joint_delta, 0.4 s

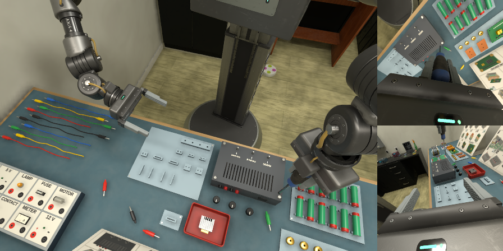R joints 80 40 -121 91 9 40 -114, 513 -85 167, -11 96 -25, 99 12 0, 110. L joints 116 41 -121 105 -73 15 110, 518 331 240, 0 0 -100, 65 76 0, 29. Torso joints 779. Base. Camera 777 200 719, -45 -28 -85, -50 86 -2

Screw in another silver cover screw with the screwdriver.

L486519516499484488658471 B500500500
